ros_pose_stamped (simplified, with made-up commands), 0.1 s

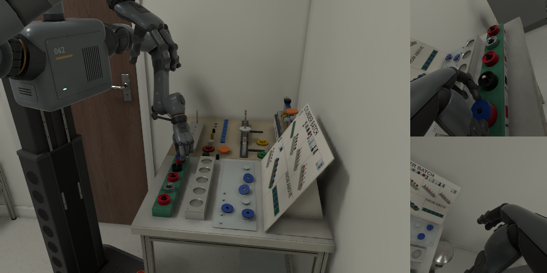R 461 -84 491, 1 0 -100, 100 0 1, 96, tips 17 -13 122, 29 106 123, 6 107 125, -18 107 121. L 341 221 43, 0 0 -100, -77 63 0, 22, tips 18 -17 108, 26 -66 108, 6 -45 63, -14 -43 57. Base. Camera 901 -689 645, -40 81 -43, 89 45 0
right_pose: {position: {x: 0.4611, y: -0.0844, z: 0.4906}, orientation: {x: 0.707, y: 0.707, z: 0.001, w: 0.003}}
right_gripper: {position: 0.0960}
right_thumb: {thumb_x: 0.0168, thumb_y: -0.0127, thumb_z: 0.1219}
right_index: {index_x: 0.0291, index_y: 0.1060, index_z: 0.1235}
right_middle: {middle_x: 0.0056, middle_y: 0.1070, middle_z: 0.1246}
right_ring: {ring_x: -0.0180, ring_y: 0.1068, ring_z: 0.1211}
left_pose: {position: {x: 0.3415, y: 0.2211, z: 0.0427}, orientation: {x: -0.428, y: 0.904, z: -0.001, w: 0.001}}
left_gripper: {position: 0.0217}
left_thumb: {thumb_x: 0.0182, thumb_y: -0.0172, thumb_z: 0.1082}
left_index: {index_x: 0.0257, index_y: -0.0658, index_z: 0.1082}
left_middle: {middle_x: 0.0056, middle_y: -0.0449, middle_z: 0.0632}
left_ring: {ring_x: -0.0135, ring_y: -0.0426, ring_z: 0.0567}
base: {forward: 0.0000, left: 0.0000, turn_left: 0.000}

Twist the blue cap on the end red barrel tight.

right_pose: {position: {x: 0.4680, y: -0.0858, z: 0.4885}, orientation: {x: 0.707, y: 0.707, z: 0.000, w: 0.000}}
left_pose: {position: {x: 0.3504, y: 0.2178, z: 0.0317}, orientation: {x: -0.423, y: 0.906, z: -0.007, w: 0.002}}
left_gripper: {position: 0.0066}
left_thumb: {thumb_x: 0.0193, thumb_y: -0.0424, thumb_z: 0.1004}
left_index: {index_x: 0.0249, index_y: -0.0495, index_z: 0.0996}
left_middle: {middle_x: 0.0056, middle_y: -0.0449, middle_z: 0.0631}
left_ring: {ring_x: -0.0135, ring_y: -0.0426, ring_z: 0.0566}
